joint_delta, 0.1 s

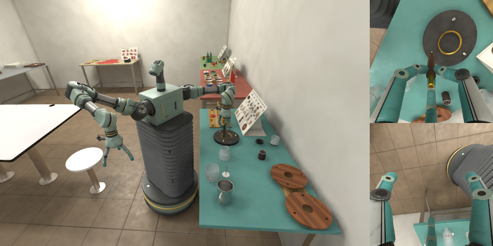R joints 39 133 -48 137 -89 79 80, 172 -471 219, 0 0 -100, 0 100 0, 142, tips 0 -82 147, 71 41 147, -71 41 147. L joints 89 56 -79 123 -127 122 133, 403 262 167, 0 0 -100, -30 95 0, 13, tips 0 14 145, 13 -8 145, -13 -7 145. Torso joints 255. Base. Camera 981 -751 867, -61 62 -50, 73 68 -4

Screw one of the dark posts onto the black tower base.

Rm500500500 L496501500501499497502487t500480488i474515481m525515482 B500500500
